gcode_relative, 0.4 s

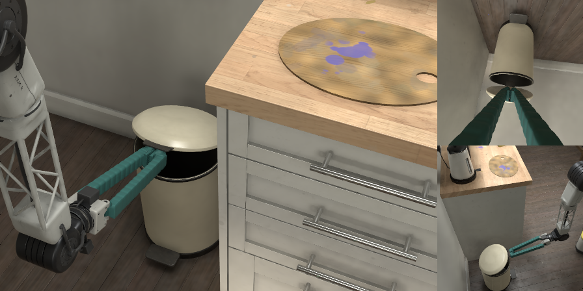R 732 804 431, 67 66 -34, -70 71 0, 0. Camera 510 -252 1564, 24 65 -72, 93 -36 -1

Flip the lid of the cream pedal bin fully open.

G91 G1 X12.3 Y12.5 Z32.9
